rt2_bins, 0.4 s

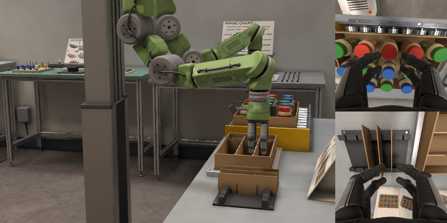R 439 -314 65, 0 0 -100, 10 99 0, 23, tips 18 -20 146, 18 20 146, -18 20 146, -18 -20 146. L 437 364 136, 1 -1 -100, 10 99 -1, 44, tips 18 30 147, 18 -30 147, -18 -30 147, -18 30 147. Base. Camera 395 -1860 474, -15 97 -19, 99 15 -1

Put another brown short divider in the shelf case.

0 129 127 127 128 128 128 208 128 128 128 128 128 128 128 128 128 128 128 128 129 127 128 128 128 128 167 128 128 128 128 128 128 128 128 128 128 128 128 115 153 123
